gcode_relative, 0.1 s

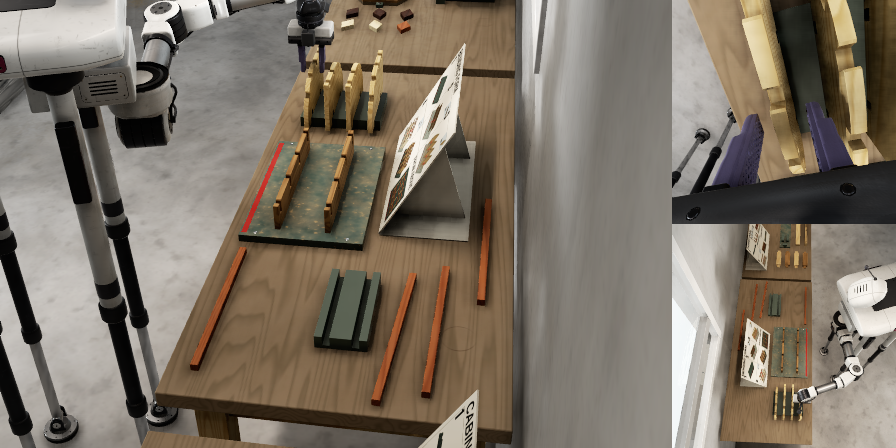R 659 397 132, 0 0 -100, 94 -35 0, 38. Base. Camera 371 -1663 1125, 13 80 -58, 98 -18 -3

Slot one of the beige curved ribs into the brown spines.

G91 G1 X-0.2 Y-0.6 Z-3.7 A0.0 B0.0 C0.0 S29.8
